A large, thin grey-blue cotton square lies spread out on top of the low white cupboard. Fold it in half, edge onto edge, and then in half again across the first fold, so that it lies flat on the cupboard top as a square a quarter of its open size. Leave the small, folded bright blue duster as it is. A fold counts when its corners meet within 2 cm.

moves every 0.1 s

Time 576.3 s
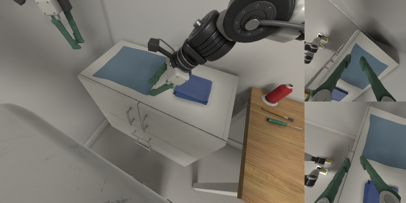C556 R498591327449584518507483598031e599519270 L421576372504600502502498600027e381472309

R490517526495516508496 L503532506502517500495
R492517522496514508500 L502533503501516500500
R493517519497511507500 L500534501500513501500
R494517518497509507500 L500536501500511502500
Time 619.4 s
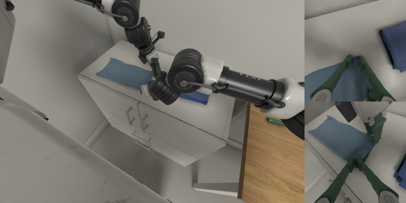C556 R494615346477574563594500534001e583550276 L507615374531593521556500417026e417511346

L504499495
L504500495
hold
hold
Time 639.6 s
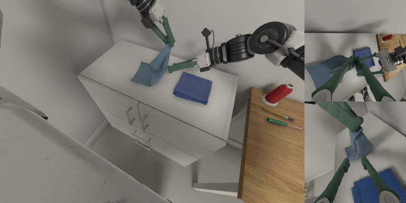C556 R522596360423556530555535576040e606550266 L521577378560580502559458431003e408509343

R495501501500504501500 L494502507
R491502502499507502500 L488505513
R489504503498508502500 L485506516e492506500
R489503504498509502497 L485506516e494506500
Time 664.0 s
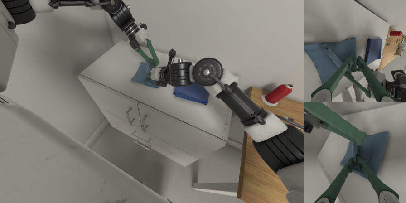C556 R495613364455564562588543519003e583579265 L506605375558576472565436459007e405526346

L509520481492497500500
L506523486494498500500
L502520492
L499516497
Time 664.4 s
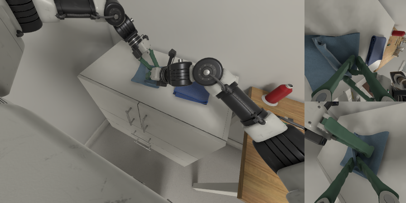C556 R495613364455564562588543519003e583579265 L508614369559574468566433465005e406531346

L498514498
R497500500501499501500 L499509499
R491499500501499502500 L499504500
R488499499501500502500
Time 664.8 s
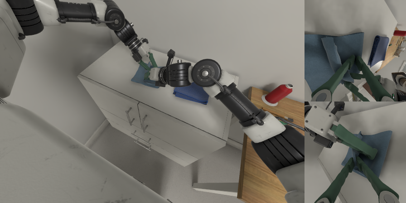C556 R492613364454563562587544520003e582580265 L507617369559574469566433465005e406533346

R487499499502500503500
R488500499502499503500
R490501499
R490503500501500502500
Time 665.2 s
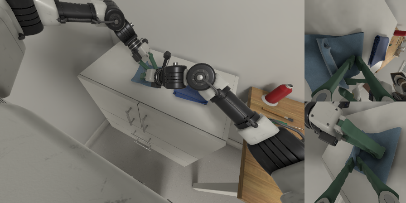C556 R487613364451560563586547522003e580582265 L507617369559574469566433465005e405533346

R490504500
R493504499501500501500
hold
hold
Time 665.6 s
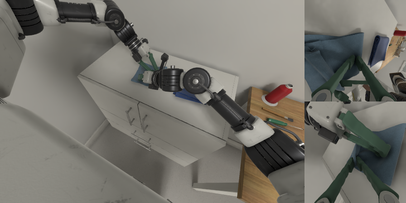C556 R485614363450559564585548522003e579583264 L507617369559574469566433465005e406533346

hold
hold
R496500501500500500513
R493499502500500500528
R493499501
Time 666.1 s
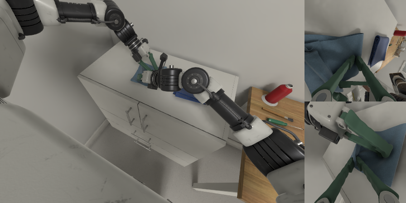C556 R483614364450559564585548522005e578583264 L507617369559574469566433465005e406533346

R495498500500500500532 L500499501
R498495499 L500496504503501500500
R500492498500500500514 L500491507507503499500
R502488497 L499485512508504499500
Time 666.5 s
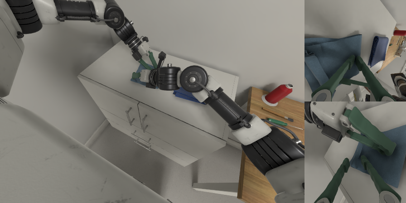C556 R482612363450559564585548522043e577582265 L507615371559575471564435460005e405531346

R503484496 L499482516508504499500
R506484495 L499484519510504499500e501489500
R509485495500500500497 L498487521513505499500e499491499
R512485493 L497488524515506498500
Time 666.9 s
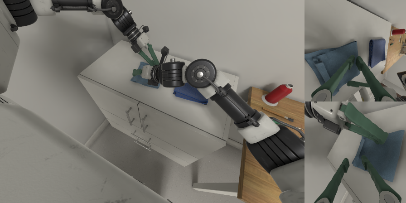C556 R485605361450559564585548522043e580581265 L506608379559578479560441446005e405526346

R514485492 L496489524514506498500
R510491495 L497493516509504499500
hold
hold
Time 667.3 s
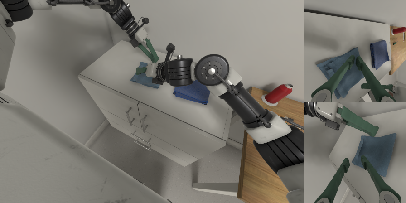C556 R489601359450559564585548522040e583580265 L505605386559580486555448435005e405523346

hold
hold
hold
R493503505504496495491 L488502501505497505500
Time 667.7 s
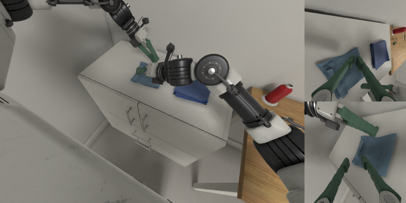C556 R488601359450559564585547523040e583580265 L505605386558580487556449435005e405523345

R486506509507493490482 L476503502510495510500
R484507509508493488500 L472503502511495511500
R486508509509493488478 L474505503511494511495
R488509508509492488500 L479506503511494511500e494494496
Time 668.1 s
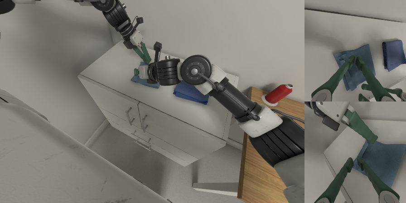C556 R482605364454559566588527538014e579575269 L493607387544589507569471434004e399518343

R490509507508492488494 L482506503511494512500e498494499
R492509506508493488500 L484507503511494512500
R494510504508493489494 L488506502511495511500
R497510502507494491500 L492506502509496509500
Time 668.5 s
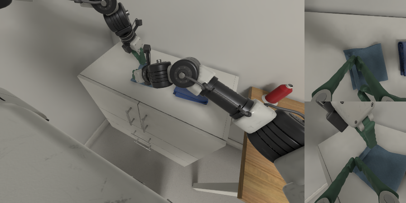C556 R478609366456559568586506550000e576571271 L487610388528593525577493437000e399516343

R499510501505496493500 L496507501507497507500
R500511500503498496500 L499509501503498504500
R500512500501499499500 L500510500
R500512500 L500511501
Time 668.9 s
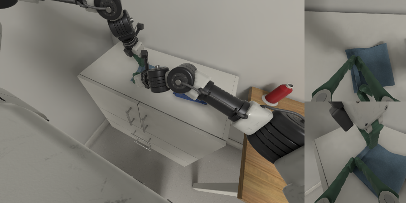C556 R478614366457559569585500553000e576571271 L486614388523593529579500438000e403515344

R500511500 L501511501
R500508500 L501509502
L501507502
L501504504
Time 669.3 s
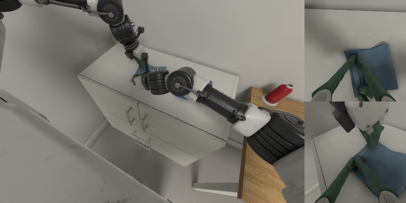C556 R478616366457559569585500553000e576573271 L487617389523593529579500438000e404517344

L502501507
L502500509
L503500509
L503500509e505505502
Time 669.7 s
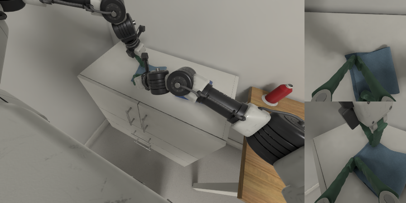C556 R478616366457559569585500553000e576573271 L488617393523593529579499438000e406517345

L503500509e504505502
Re499504499 L502501509501500500500e505501501
L503500508e505499501
L502500506
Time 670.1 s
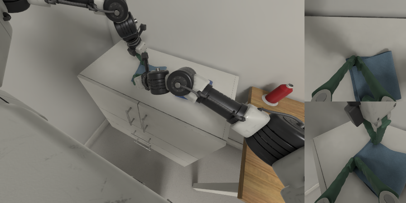C556 R478616366457559569585500553000e576573270 L489617396523593529579500438000e408518345

R500500500 L501498505
R500497500 L501495504
R500491500 L501489503
R500480500 L501480502
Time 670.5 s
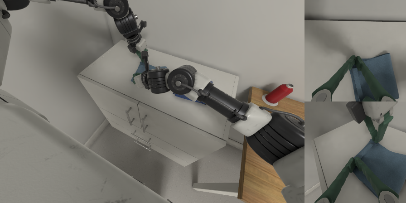C556 R478613366457559569585500553000e576573270 L489613398523593530579500438000e409517345

R499474500 L500475500
R499482500 L500483499
R500494500
hold
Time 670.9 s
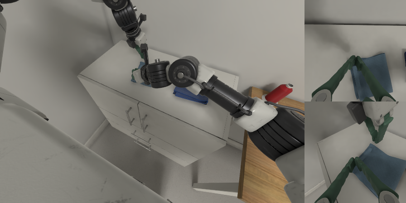C556 R478607366457559569585500553000e576569272 L489608398523593530579500438000e408513345

L501500501
hold
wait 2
L500500500
hold
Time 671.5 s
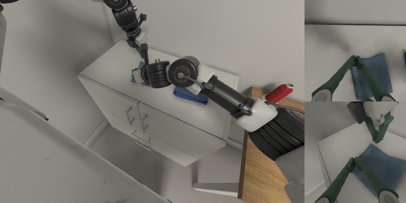C556 R478607366457559569585500553000e576569272 L489608398523593530579500438000e408513344

L500499500
hold
hold
R521500491 L497502493
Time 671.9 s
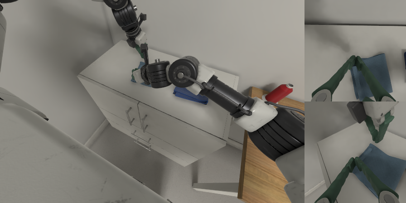C556 R479607365457559569585500553000e576569272 L489607398523593530579500438000e409513344

R540500482 L495504485
R545500480 L495504484e488504498
R538500483 L495505486e491506499
R528502488 L495507489
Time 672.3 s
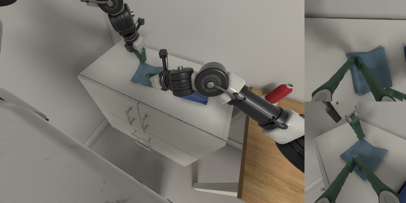C556 R497607358457558569585500553000e593572265 L487610391523593530579500438000e404514344

R519502492 L496507492
R511504496 L497507494
R506506498 L498508496
R502510499 L499509497
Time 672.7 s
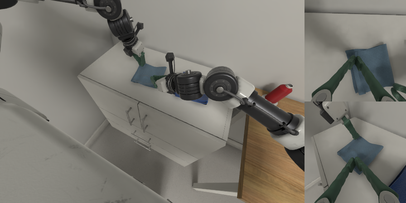C556 R501610356457559569585500553000e599574262 L486613389523593530579500438000e403516344

R502513500 L500509497
R502515500 L500509498
R501515500 L500509499
R500510500
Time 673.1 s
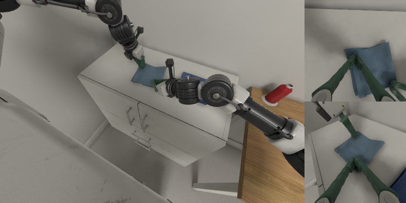C556 R502616356457559569585500553000e599577260 L486617388523593530579500438000e403517344

R500504500 L500502500
L502500500500501500500
R501500499 L504500501500502500500
R502499499 L506500501500503500500
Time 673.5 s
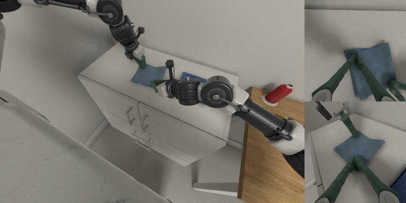C556 R502616356457559569585500553000e599577260 L487617388524593529577500437000e404517344

R502500500 L506501501500504500500
R502500500 L505500502500504500500
L504500502500503500500
L503500500
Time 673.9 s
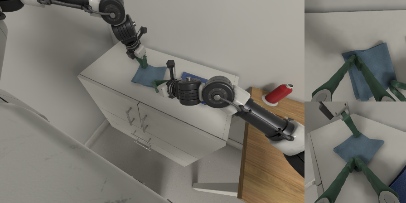C556 R503616355457559569585500553000e600577259 L489617389525593528574500433000e405517345

R500499500 L501499499
R500493500 L500494500
R499486500 L501488500
R496480501 L504482499
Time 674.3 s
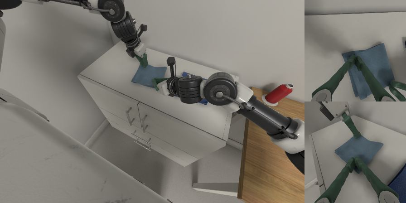C556 R502612356457559569585500553000e600576260 L490614389525593528574500433000e405516344

R491476502 L508478498e503491499
R484478501 L515480497e512492501
R481483499 L518486497e516493502
R487491499 L513492499
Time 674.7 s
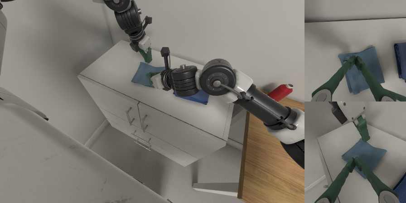C556 R496603356457559569585500553000e595571265 L496606387525593528574500433000e409512344

R496497500
hold
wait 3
L500501500
hold
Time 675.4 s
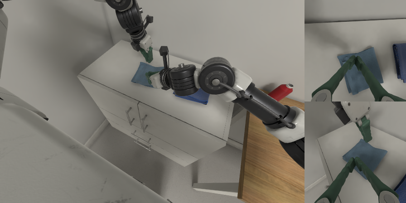C556 R495603356457559569585500553000e594570265 L496606388525593528574500433000e410511345

hold
hold
R504504501 L491504497500493501513
R508507502 L482508493501486501526
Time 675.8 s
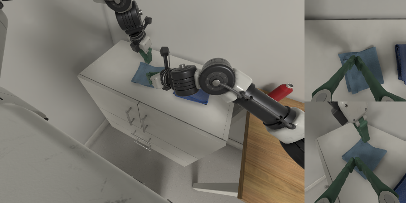C556 R497604356457559569585500553000e595571265 L494607387522593530579501438000e410511344

R509509501 L480509491501484501500
R508509501 L482509492501484502538
R507509501 L486509494501484502500
R506510500 L490509496500485502519
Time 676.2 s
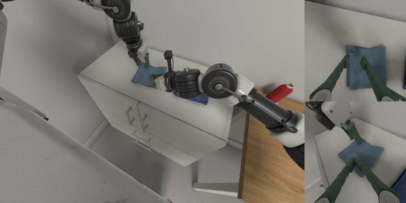C556 R500608356457559569585500553000e597572263 L487611383513593536591503459041e410512345

R504510500 L494509498500489502500
R502510500 L498509499500493501500e507507503
R502510500 L499508500
R502510500 L499508501
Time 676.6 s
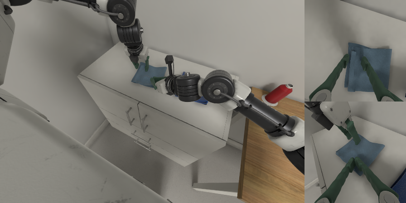C556 R501613356457559569585500553000e598575261 L486615383508593536595504468042e413514346

R501511499 L500508500
R501511499 L501507499
L500504500
R500502500
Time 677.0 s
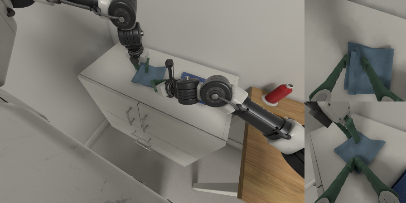C556 R501616356457559569585500553000e598577260 L486617383508593536594504467042e413515346

L500501500
hold
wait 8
R500501500 L500502500501500502500
R500502500 L499502501501500503490
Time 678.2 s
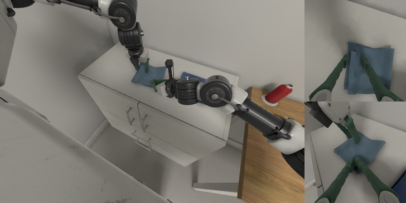C556 R501616356457559569585500553000e599577260 L486617383508593537594505467042e414515346

L496502502
R500502501 L493503502500500501479
L492503503
R500502500 L493503503501500501477
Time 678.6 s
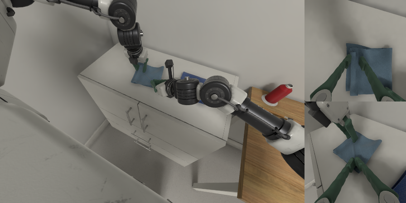C556 R501616356457558569585500553000e598577260 L484617384506593537594506467022e413515346

L494502503
L495501502500500500494
L495500502500500500495
L496499502
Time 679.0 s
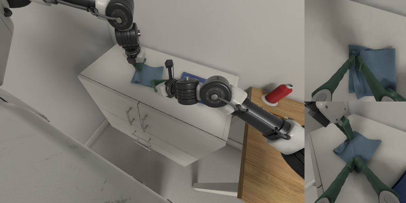C556 R501616356457558569585500553000e598577260 L481618385506592538594507467003e411515346

hold
L500499500
L500498500
L501497501
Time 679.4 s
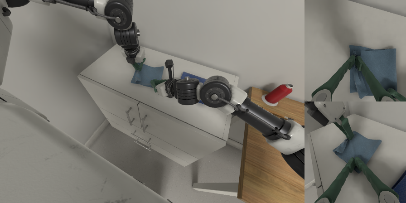C556 R501616356457558569585500553000e598577260 L481617385506592538594507467002e411515346

L502497502500501500500
L504498503500502500500
L505499503500503500500
L506500504500504500500
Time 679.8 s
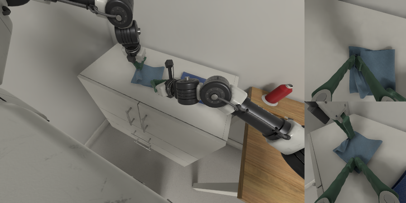C556 R501616356457558569585500553000e598577260 L482616386507592537593507465002e411514346

L505502504500504500500
L504503503
L502502501500501500500
L501500500
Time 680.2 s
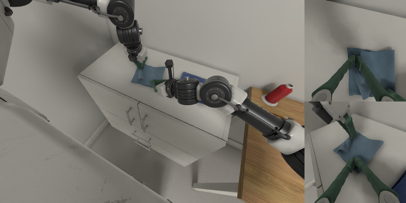C556 R501616356457558569585500553000e598577260 L484617387508592537592507461002e412515346

L500500500
hold
hold
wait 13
L499496500500499499500
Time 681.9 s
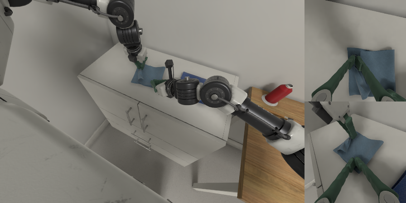C556 R501616356457558569585500553000e598577260 L484617387508592537592507461002e412515346

L497493499499498499500
L495492499499497498500
L494493500499496498500
L493498501499495498500
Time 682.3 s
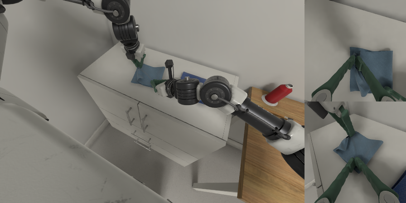C556 R501616356457558569585500553000e598577260 L482613387509593536594504466002e409513345

L493502502499495498500e491505499
L494506502e493508500
L495507502500498499500
L497505502
